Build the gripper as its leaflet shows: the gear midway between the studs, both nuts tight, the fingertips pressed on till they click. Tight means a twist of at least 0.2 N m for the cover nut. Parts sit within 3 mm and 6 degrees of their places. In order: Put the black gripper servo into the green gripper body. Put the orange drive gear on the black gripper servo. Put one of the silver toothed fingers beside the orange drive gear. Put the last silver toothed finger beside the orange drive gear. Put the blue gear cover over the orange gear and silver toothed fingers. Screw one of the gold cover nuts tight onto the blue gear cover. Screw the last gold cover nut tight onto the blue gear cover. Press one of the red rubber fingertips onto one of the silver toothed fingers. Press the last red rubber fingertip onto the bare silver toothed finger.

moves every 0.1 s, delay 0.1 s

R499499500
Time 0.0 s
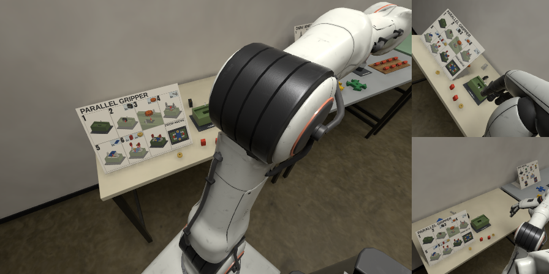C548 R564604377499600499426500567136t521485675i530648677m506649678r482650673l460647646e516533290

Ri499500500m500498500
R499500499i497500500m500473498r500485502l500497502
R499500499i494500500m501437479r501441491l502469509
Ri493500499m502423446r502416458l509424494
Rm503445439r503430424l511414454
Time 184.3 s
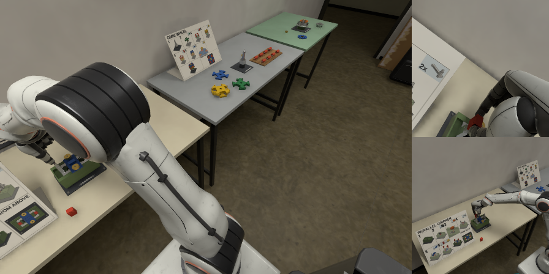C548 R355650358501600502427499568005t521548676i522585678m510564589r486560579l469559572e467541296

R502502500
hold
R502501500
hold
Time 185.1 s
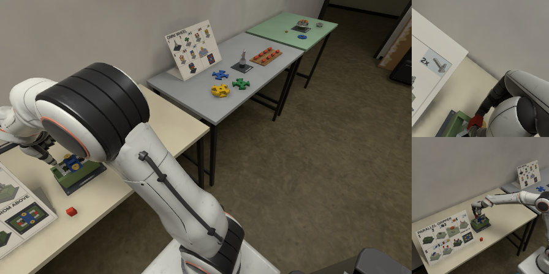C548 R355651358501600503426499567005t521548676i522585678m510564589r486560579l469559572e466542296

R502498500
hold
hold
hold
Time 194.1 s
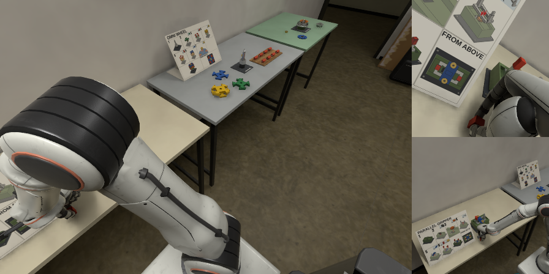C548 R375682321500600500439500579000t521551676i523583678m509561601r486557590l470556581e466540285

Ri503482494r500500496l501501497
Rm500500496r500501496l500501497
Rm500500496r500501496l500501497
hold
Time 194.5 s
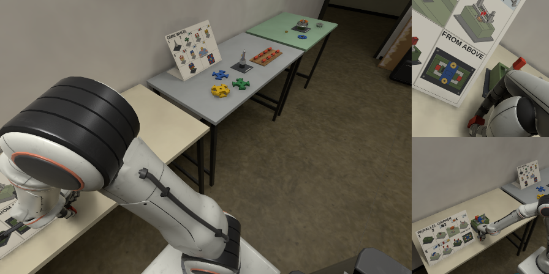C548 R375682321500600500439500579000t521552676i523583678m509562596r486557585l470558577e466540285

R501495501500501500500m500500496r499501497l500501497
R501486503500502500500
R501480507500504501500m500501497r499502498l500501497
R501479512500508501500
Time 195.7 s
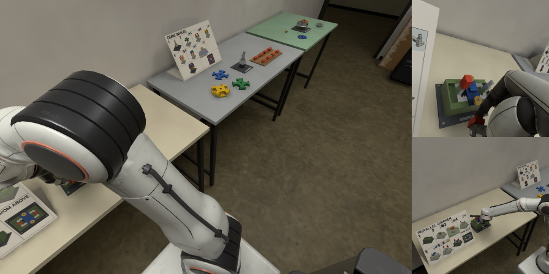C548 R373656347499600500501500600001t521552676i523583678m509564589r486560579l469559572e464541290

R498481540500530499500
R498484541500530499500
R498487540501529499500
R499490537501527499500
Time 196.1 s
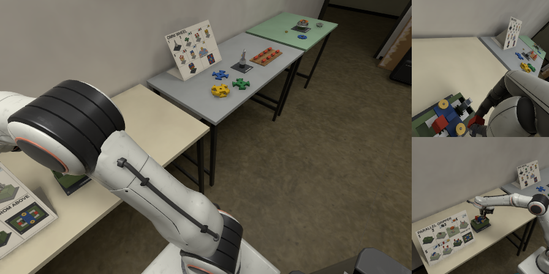C548 R372648364499600500545500589001t521552676i523583678m509564589r486560579l469559572e452551298

R499495530501522499500
R500502522501515500500
R500506512501508500500
hold
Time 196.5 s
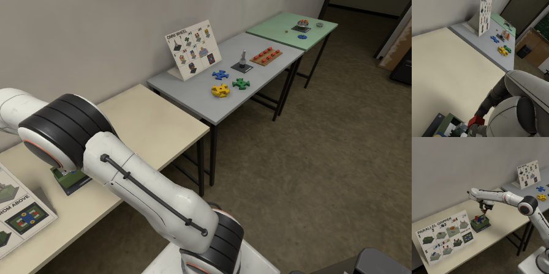C548 R372648375500600501568499573001t521552676i523583678m509564589r486560579l469559572e444560305

hold
R502499500500500500500
Rt503518494r499501500
hold
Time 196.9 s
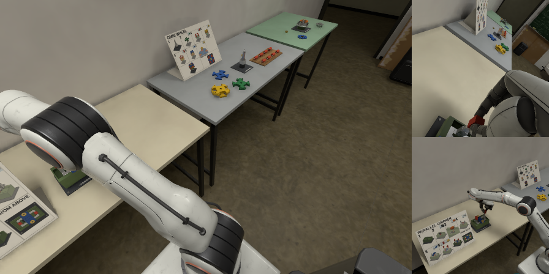C548 R372648376501600501569499572001t521552676i523583678m509564589r486560579l469559572e444561305

hold
hold
R500501499
R499503499
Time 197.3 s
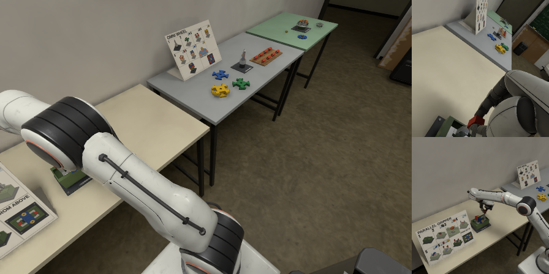C548 R372649376501600501569499572001t521552676i523583678m509564589r485561580l469559572e444561305

R498504499
R500503500
R501502500
R502501500
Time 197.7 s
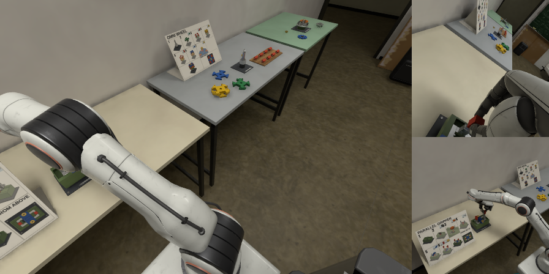C548 R371650376501600501569499572001t521552676i523583678m509564589r485561580l469559572e443562305

R502501500
hold
R502500500
R502501500
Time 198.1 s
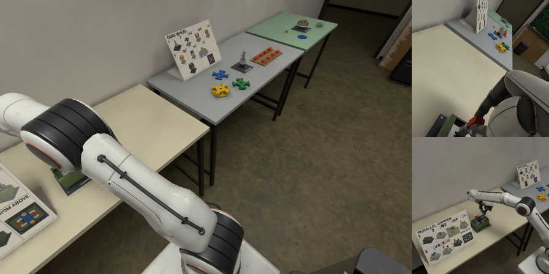C548 R371651376501600501569499572001t521552676i523583678m509564589r485561580l469559572e443562305

R501503500
R501502500499500500500
hold
hold
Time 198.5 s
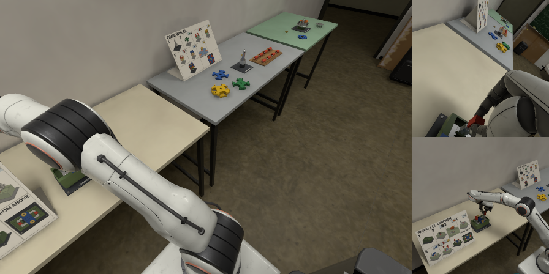C548 R371652376501600500569499572001t522552676i523583678m509564589r485561580l469559572e443562306

R501499500
R501501500
R501504500
R501506500
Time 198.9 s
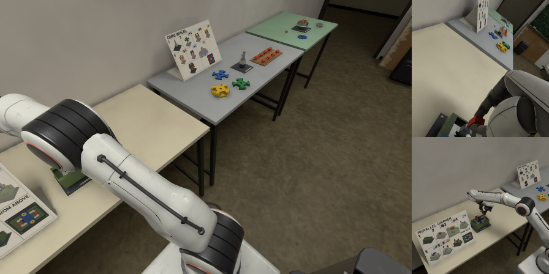C548 R371653376501600500569499572001t522552676i523583678m509564589r485561580l469559572e442562306

R501507499
R502507499
R502507500
R502508500
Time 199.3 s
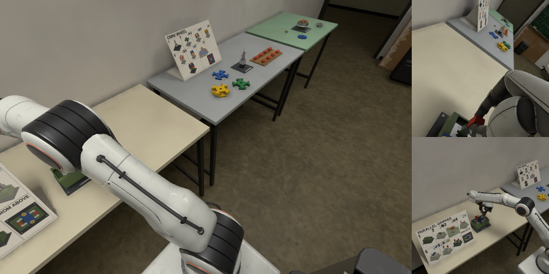C548 R371655376501600500569499572001t521552676i523583678m509564589r485561580l469559572e442563306

R502509500
R502508499500500500500
hold
R502502500
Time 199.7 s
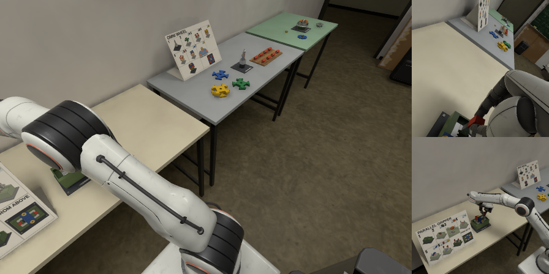C548 R371656376500600501569499572001t521552676i523583678m509564589r485561580l469559572e442563306

R502499500
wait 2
Rt503514496i502487496
Rt501505499i501495499
Rt500499500i500501500
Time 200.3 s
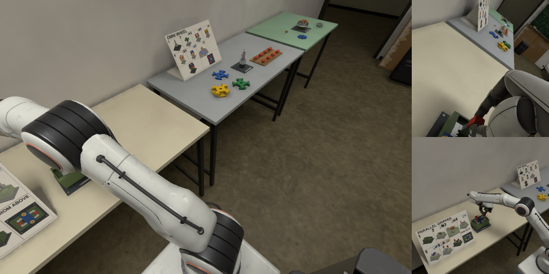C548 R371656376501600501569499572001t522551676i523583678m509564589r485561580l469559572e442563306

Rt500499500i500501500
Rt500499500i500502500
Rt500498500i499502500
Rt500494500i499506500m500499502r500499502l500499502
Rt500487500i499511500m500501505r500500505
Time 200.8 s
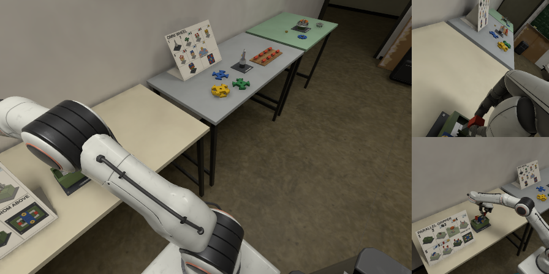C548 R371656376501600500569499572006t521548677i523586678m509564589r485561580l469559572e442563306

Rt500484500i499516500m500500507r500498505l500499506
Rt500482500i499517500m500496508r500497509l501497509
Rt500487500i500513500m499498509
Ri500507500m499499508r500499507l501500504
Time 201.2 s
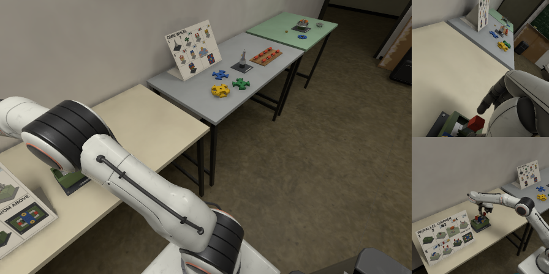C548 R371656376501600500569499572032t521529677i521604678m509561598r486558588l469556580e442563306

Ri500503500r500500503l501500503
Rm500500503r500500503
hold
hold
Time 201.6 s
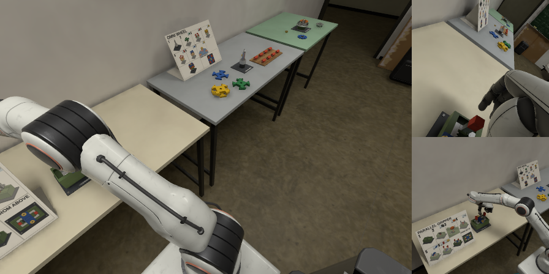C548 R371656376501600500569499572040t521524677i521609678m509561605r486557594l470556584e442563306

R501497500
R501488500
R501478500
R502470499
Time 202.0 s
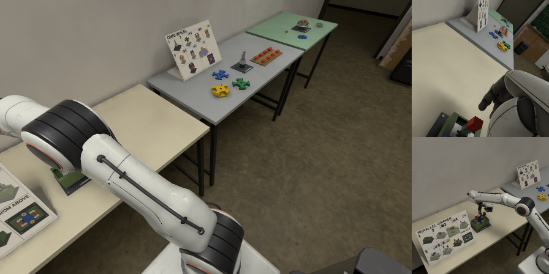C548 R371652376500600500569499572040t521524677i521609678m509561605r486557594l470556584e443562306

R502467495
R500467482
R499468466
R498469456500500500500
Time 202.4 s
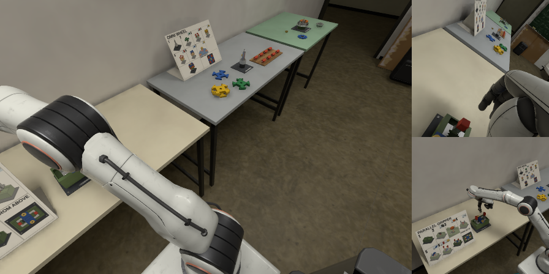C548 R370638368500600501569500572040t521524677i521609678m509561605r486557594l470556584e446557301

R498471452
R498473452499500500500
R498474454
R499479463
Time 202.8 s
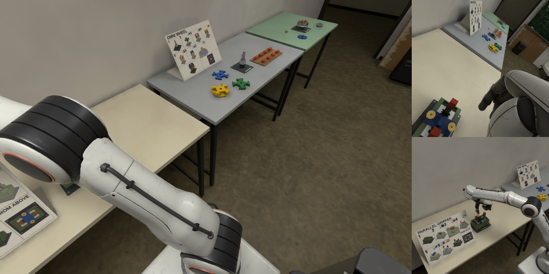C548 R369626348499600501569500572040t521524677i521609678m509561605r486557594l470556584e450551293

R500485473
R501493487
R501497496
hold
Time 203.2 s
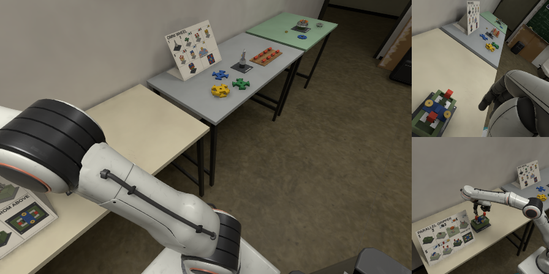C548 R368622341500600501569500572040t521524677i521609678m509561605r486557594l470556584e450550290

hold
hold
hold
hold
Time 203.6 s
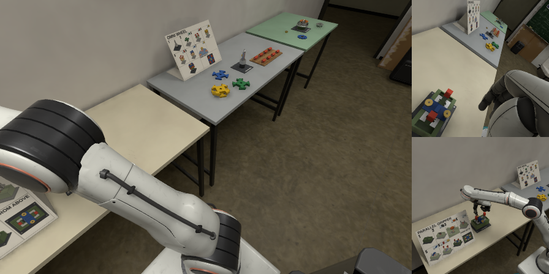C548 R368622341500600500569500572040t521524677i521609678m509561605r486557594l470556584e450551290

hold
hold
hold
hold
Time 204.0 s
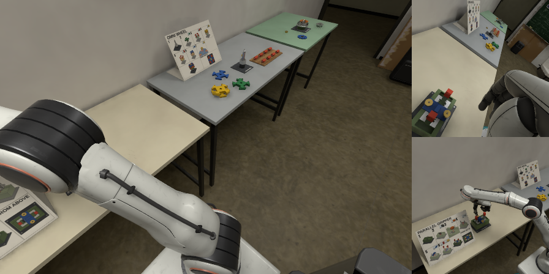C548 R368622341500600500569500572040t521524677i521609678m509561605r486557594l470556584e450551290

done
